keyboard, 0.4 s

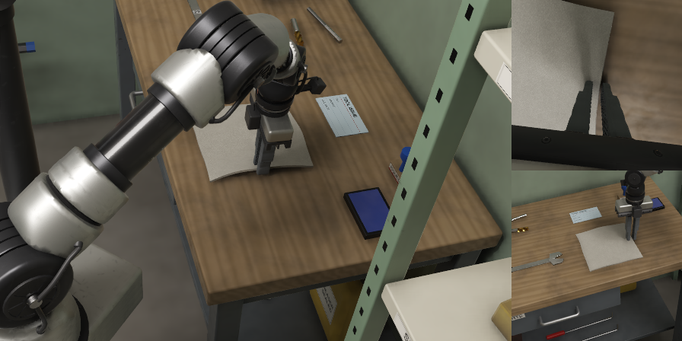R 107 1025 1001, -2 100 8, 25 8 -97, 14. Camera 1868, 7 72 69, 100 -9 0

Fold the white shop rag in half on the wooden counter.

> a5 r20 w18 i2 j1 x10
